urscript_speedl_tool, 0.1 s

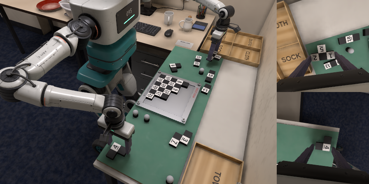R -84 741 405, 0 100 1, -89 -1 46, 77. L 451 714 1009, -1 100 0, -58 0 -81, 100. Base. Camera 788, 0 72 69, 100 1 0

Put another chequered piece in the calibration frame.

speedl(in_tool([0.000, 0.000, 0.000, 0.00, 0.00, 0.00]), a=5) # right
rq_move(101) # right
speedl(in_tool([0.004, 0.072, -0.041, 0.03, 0.03, 0.70]), a=5) # left
rq_move(66) # left
set_base([0.000, 0.000, 0.00])
